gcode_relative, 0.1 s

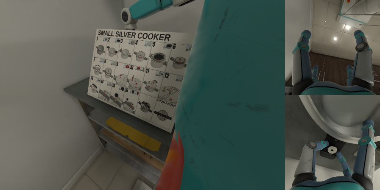R 496 -595 95, 0 -1 -100, 35 94 -1, 31, tips 0 -23 123, 88 0 115, 0 22 123, -88 0 115. L 300 298 167, 0 0 -100, -50 -87 0, 126, tips 0 73 123, 73 0 123, 0 -73 123, -73 0 123. Base. Head -60 38. Camera 119 -75 292, 39 -68 -62, -87 -50 0

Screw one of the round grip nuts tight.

T1 G91 G1 X0.0 Y0.0 Z0.0 A0.0 B0.0 C0.0 S32.5
T1 M100 (index) 1.4 0.0 -1.2
T1 M100 (ring) -0.9 0.0 -1.0
